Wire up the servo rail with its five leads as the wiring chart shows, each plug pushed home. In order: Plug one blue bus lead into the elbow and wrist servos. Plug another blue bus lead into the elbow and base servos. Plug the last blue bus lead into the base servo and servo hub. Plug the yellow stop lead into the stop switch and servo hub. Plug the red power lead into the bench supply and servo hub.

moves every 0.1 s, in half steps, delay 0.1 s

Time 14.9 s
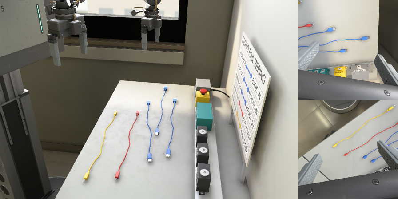C530 R437580458500600500550500587110e424498398 L502602561500600500549500587110e468512607

hold
L498500500
L494504500498500502500
L488510498496500504500
L478518497492500508500
L468526495490498510500e493526518
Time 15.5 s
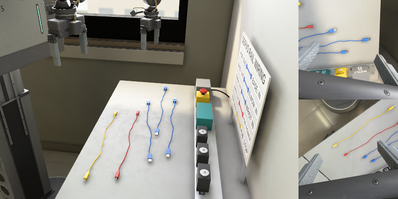C530 R437581458500600500550500587110e424498399 L501603560498600498549502587110e468514608

L458534493486498514500e489532522
L448540488483500519500e489542524
L437546478479502523500e489558528
L429548466475504525500
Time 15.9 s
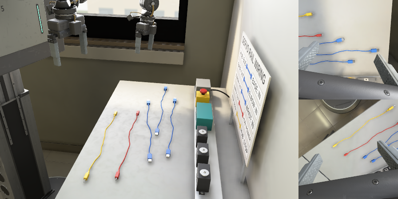C530 R437581458500600500550500587110e424498399 L492610559488599489548516586110e466520612

L421550457473506527500
L416548445469510529500e497584520
L412546435467512529500e499592516
L413540425465514527500e502600510
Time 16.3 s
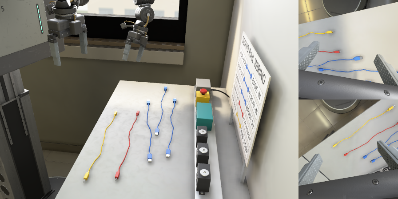C530 R437580458500600500550500587110e424498399 L477620550470591472547540579110e465534617

L419534419467518523500
L433528416469520517500
L445526420470522513500e525590475
L461522421474522507500e531576467
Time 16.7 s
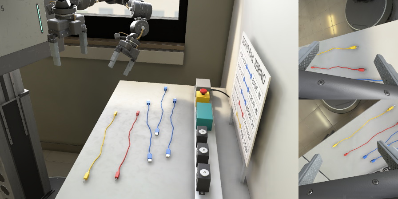C530 R437580458500600500550500587110e424498399 L463626534454578458548562562110e466553617

L475518425478524501500e541562457
L484518429482526495500e544554451
L490516430486528490500e548544444
L492514432488528486500e554532436
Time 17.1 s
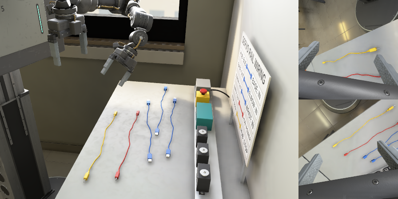C530 R437581458500600500550500587110e424498399 L458630520447572455557570544110e473566609

L496512436489532484500e558522430
L496510440491534482500e560512424
L500508444493536480500e561500418
L504506452497536478500e561482416
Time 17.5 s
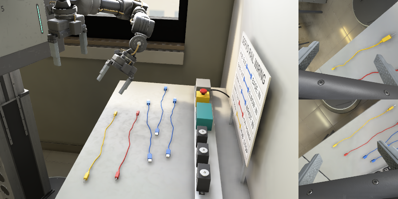C530 R437580458500600500550500587110e424498399 L457632508445575462572565525110e484571596

L513506460499536476500e559468416
L519504467501536474500e555458414
L525502475503536472500e549448416
L531498483507534470500e543436421
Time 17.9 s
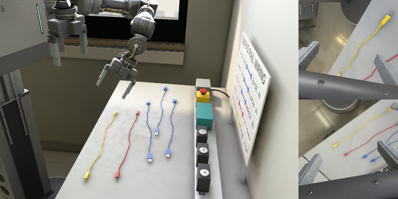C530 R437581458500600500550500587110e424498399 L460634501450583475585553506110e496566581

L540496489509534470500e537430421
L546494496511530470500e530426427
L552490500511528468500e522424433
L556488506513526468500e518418437
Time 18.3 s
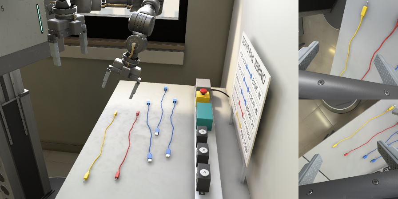C530 R437581458500600500550500587110e424498399 L468633499464593489593535489110e503554566

L558482510513524470500e510422446
L560480514513522472500e502422448
L560476514513518472500e498426454
L556476514513516474500e497430460
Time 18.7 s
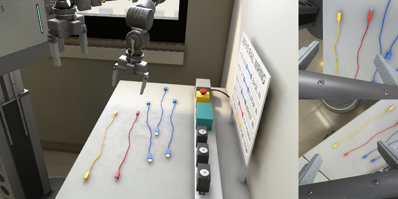C530 R437581458500600500550500587110e424498399 L479630501482598501595518476110e505539555

L553474514511512476500e493438466
L547476514509512480500e491444472
L540478513509508482500e493456478
L532482513508506486500e493468484
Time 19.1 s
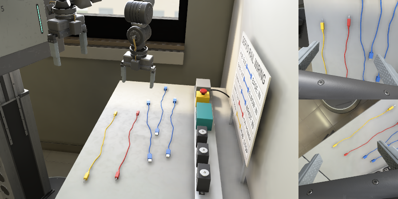C530 R437580458500600500550500587110e424498399 L489625504497600509595505469110e504527549

L524484509506504488500e494472486
L516488505504504492500e496482492
L508494502e498488494
hold
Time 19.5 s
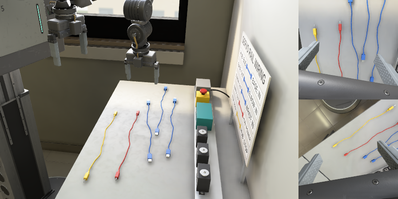C530 R437581458500600500550500587110e424498399 L493622505505599513594500466110e503521546

hold
L500500500
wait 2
B500500506
B500500516
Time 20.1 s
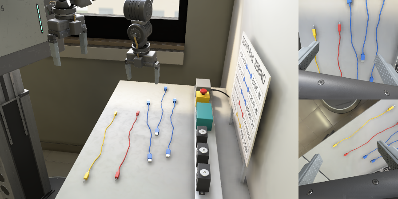C530 R437581458500600500550500587110e424498399 L494622506505599513594500466110e503521546

B500500529
L500500504 B500500541
B500500552
R500500504 L500500506 B500500561
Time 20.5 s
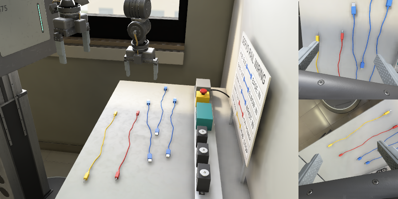C530 R439581464500600500541500591110e431498403 L492622517504599514597500475110e499521556

B500500569
B500500576
B500500580
B500500582
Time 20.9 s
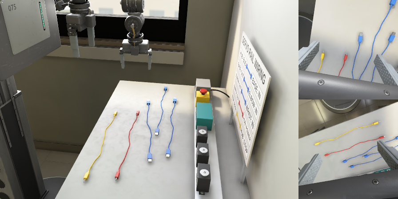C530 R443581480500600500523500597110e446498417 L484622542501599514600500495110e484521580

B500500583
L498498499 B500500583
B500500578
B500500573
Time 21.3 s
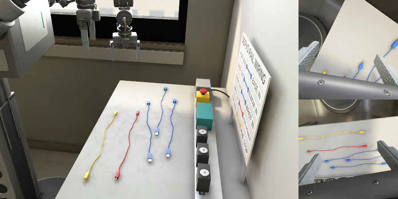C530 R444581499500600500499500600110e461498438 L469622569498599514598500518110e460521606

B500500566
B500500559
B500500549
L501500498 B500500538
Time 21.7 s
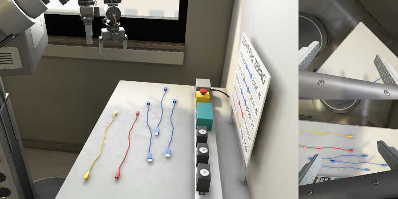C530 R441581513500600500481500598110e470498458 L453622587495599513593500536110e436521622

B500500527
B500500514
R501500496 L504500496 B505500504
B517500500
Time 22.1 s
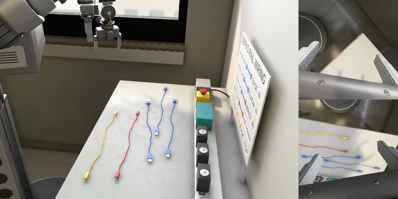C530 R439581518500600500474500597110e472498467 L446622592494599513591500542110e425521627

R504500498 L504500498 B533500499
B547500499
B555500499
B558500499
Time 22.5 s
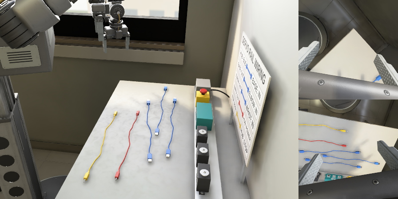C530 R453580521500600500474500597110e483498470 L460622595495599513591499542110e436521630

B554500500
B545500500
L493496496 B530500500
B515500499
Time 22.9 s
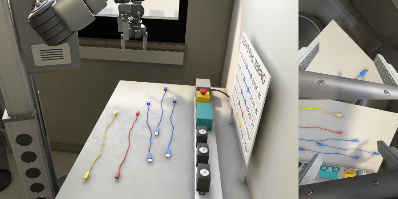C530 R474581527499600500474500597110e504498475 L481623601494599513591500542110e457521636

B503500493
B499500480
L496496496 B499500464
R502500494 B500500451
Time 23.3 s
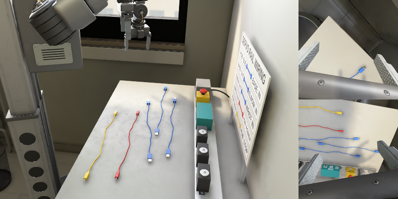C530 R475580525500600500478500598110e507498474 L485622599495599513592500539110e464521635

L509502495 B500500439
B500500430
B500500424
R495498497 L497496498 B500500423
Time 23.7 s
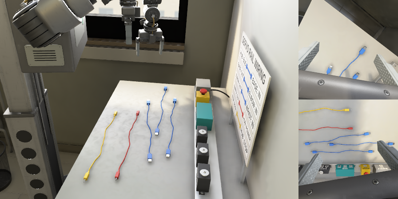C530 R480581511500600500496500600110e501498456 L503623581497599513598500522110e485521623

B500500422
B500500426
B500500435
B500500444
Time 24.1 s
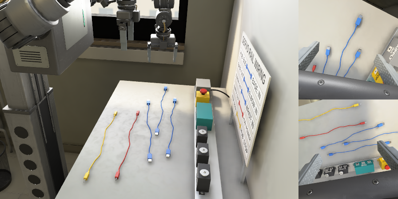C530 R480580493500600500517500599110e490498436 L517622558500599514600500500110e510521601

L497500503 B500500455
B500500469
R500500502 L497500503 B500500484
R501500504 L499500506
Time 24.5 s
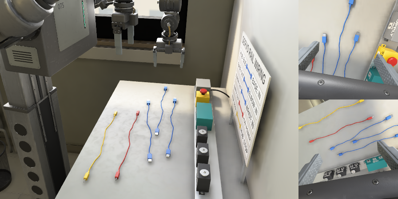C530 R478580484500600500528500596110e480498424 L523622544502599514599500489110e522521586

hold
hold
hold
hold
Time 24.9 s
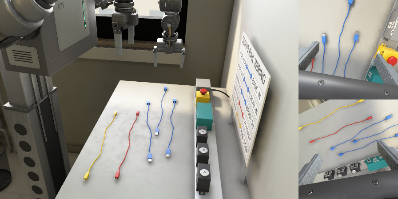C530 R478581484500600500529500596110e479498424 L523622544502599514599500488110e523521585

R502512490500520500460e495492495 L496504497500500500460
R507526485502544500460e488484489 L494508499500500500460
R512542478504572501460e492494480 L490514498500498500460
R516552471504588501460e506518471 L488516498500498500460
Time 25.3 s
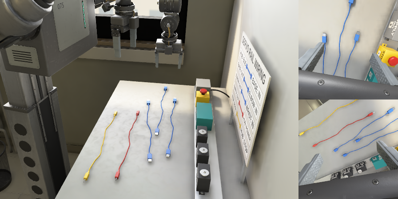C530 R479584483500600501545500589100e479497423 L522623544502599514599500489084e523521585

R517558465504598501460 L485520495500498500460
R519560465504602501460 L485522495500498500462
R519560465504604499461 L483524495
R519560467504602499500 L481526494500498500500
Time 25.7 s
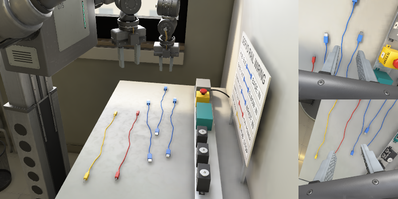C530 R483595476500600503590499544042e481503417 L519627543502599514600500490026e524524583

R517558467504602499500 L479528494500498500500
R519558465504602499500 L477530493500498500500
R519560465504602499500e511546474 L477532493500498500500
R520562463502604498500 L477534493500496500500
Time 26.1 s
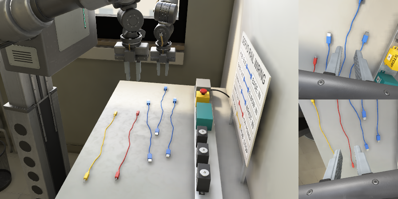C530 R486606470503600504597498478025e485513411 L515633542502599514600500491024e526528581

R519560465502602498500 L476534495
R519560465502604498500 L476534495500496500500
R519558465503602496500 L477532493
R518560463501604496500 L477532493
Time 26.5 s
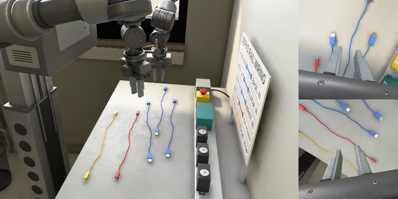C530 R490618463506600503562498421025e487523406 L511639541501599514600500494024e528534577

R518560461501604496500 L475532493500498500500
R518560463501602496500e505544495 L477532493500496500500
R518558463499602496500e505522505 L477532493
R518558463499602496500e505520505 L479530494500496500500
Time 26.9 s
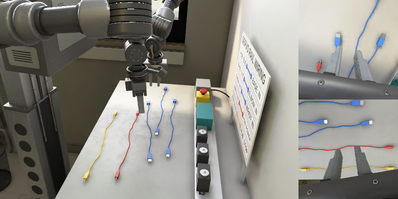C530 R494630456509600498498498400025e488533403 L507645539501599514600500496024e529540573

R520558463499604496500e504534499 L478528496e504540493
R517560465499602496500e503550495 L481526494e500542498
R516560462499602496500e502556492 L483524495500498500500
R515558464499602496500e500556492 L487522495500498500500
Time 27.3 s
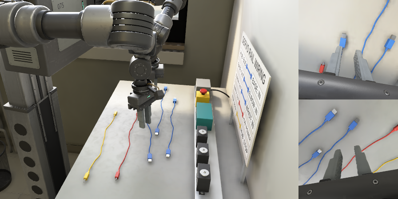C530 R497641449507599491435498424025e489539404 L503651538501599514600500497024e530548571

R516558462498600498500e496554487 L486518497
R515556464498596498500e496550489 L489514496
R512546472498580498500e496542491 L490512498
R508534481498560498500e495536493 L492510498500498500500
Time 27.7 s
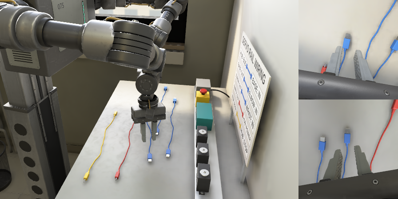C530 R500652442502599487402499479025e488550402 L501654538500599514600500498024e530552569

R504518491498534498500e497520495
L498502500
hold
hold
